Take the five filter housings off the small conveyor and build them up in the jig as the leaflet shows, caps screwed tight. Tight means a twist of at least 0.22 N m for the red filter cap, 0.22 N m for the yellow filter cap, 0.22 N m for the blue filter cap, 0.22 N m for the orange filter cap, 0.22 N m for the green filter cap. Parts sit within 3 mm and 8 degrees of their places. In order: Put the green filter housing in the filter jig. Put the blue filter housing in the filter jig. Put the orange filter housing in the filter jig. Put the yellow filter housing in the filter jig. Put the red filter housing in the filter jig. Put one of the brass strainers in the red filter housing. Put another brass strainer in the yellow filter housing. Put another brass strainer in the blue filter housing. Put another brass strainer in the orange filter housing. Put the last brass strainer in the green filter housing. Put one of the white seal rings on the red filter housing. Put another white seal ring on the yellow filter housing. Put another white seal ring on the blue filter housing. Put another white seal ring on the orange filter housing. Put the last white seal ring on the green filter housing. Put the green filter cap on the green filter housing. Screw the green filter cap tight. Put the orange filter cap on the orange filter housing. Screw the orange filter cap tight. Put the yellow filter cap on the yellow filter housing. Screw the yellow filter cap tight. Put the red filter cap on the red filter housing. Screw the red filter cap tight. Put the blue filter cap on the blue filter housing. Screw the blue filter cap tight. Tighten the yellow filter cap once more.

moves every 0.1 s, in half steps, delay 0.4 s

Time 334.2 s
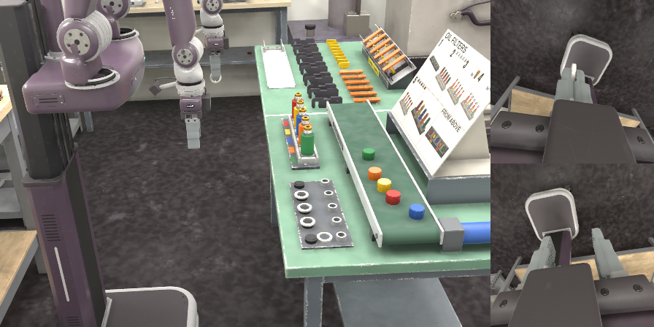C529 R460657571500600500505500400053e443532572 L466655684499600500519500402005e446531680

B502500500
B509500500
B520500500
B531500500
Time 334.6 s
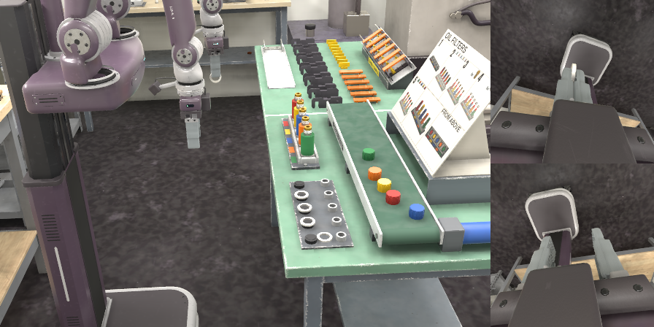C529 R460657571500600500505500400053e442532572 L466654684500600500519500402005e446530680

B540500500
B549500501
B556500501
B560501501
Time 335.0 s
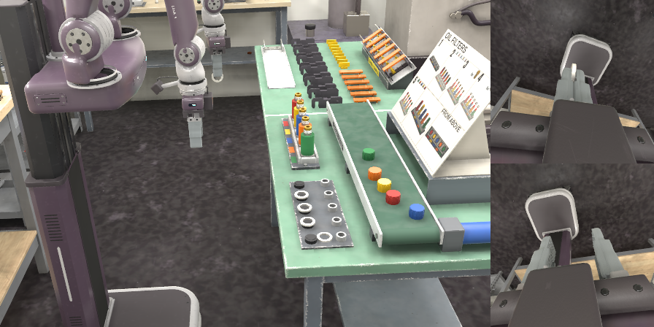C529 R464657571501600500505500400053e450532572 L470654684500600500519500402005e453530680

B562501500
B562500500
B560500500
B556500501
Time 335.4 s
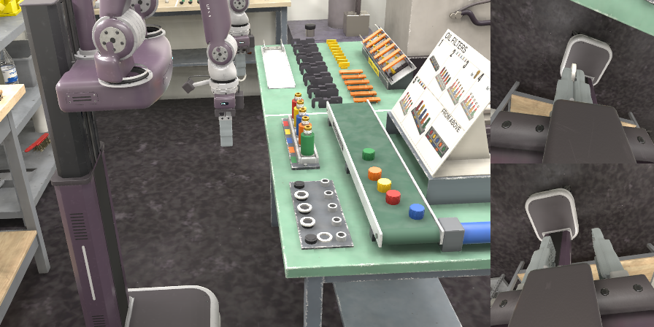C529 R487657572500600500505500400053e472532574 L492654685500600500519500402005e476530682

B550500501
B541500500
B532500500
L492496499500500498500 B521500500
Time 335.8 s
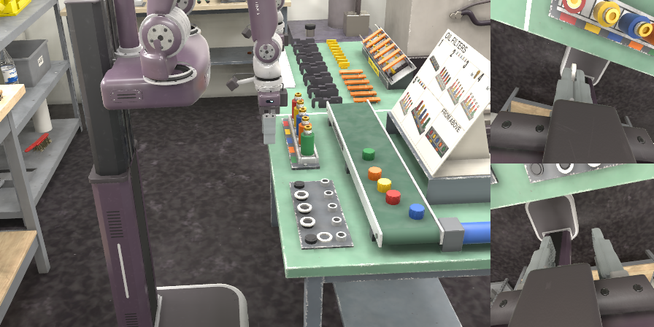C529 R513657574500600500505500400053e498532575 L518654687499600500519500402005e501530683

B510500500
L494498499
hold
hold
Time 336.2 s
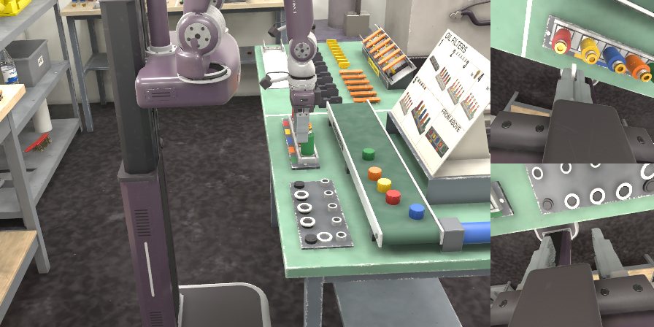C529 R529657575500600500505500400053e512532576 L535654688499600500520500402005e514530684

hold
hold
hold
hold
